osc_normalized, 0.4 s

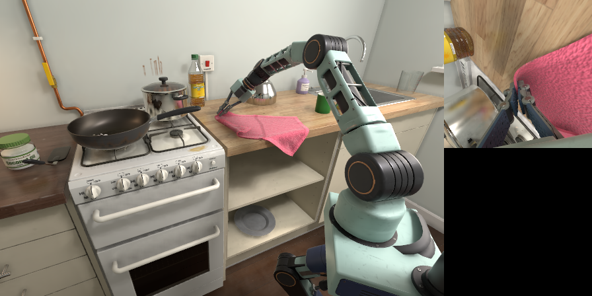R 587 -482 930, 67 6 -74, -75 2 -67, 2. Camera 221 499 1287, 31 -83 -47, -94 -35 0

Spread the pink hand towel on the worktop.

[0.000, 0.000, 0.000, 0.000, 0.000, 0.000, 0.57]
